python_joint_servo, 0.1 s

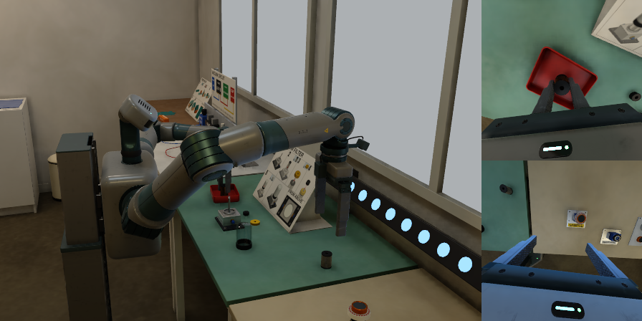R joints -21 133 28 85 129 -93 15, 540 -479 339, 0 0 -100, 0 -100 0, 128. L joints 108 83 -107 111 -88 90 62, 467 536 41, 0 0 -100, 56 -83 0, 36. Torso joints 551. Base. Camera 39 -1575 890, 22 92 -31, 97 -23 0
right.servo_j([-0.371, 2.321, 0.493, 1.485, 2.258, -1.628, 0.262])
right.gripper.move(0.128)
left.servo_j([1.884, 1.453, -1.874, 1.939, -1.537, 1.566, 1.076])
left.gripper.move(0.036)
torso.move(0.551)
base.move(0.000, 0.000, 0.000)

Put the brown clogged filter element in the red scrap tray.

left.servo_j([1.873, 1.455, -1.878, 1.941, -1.544, 1.551, 1.077])
left.gripper.move(0.000)
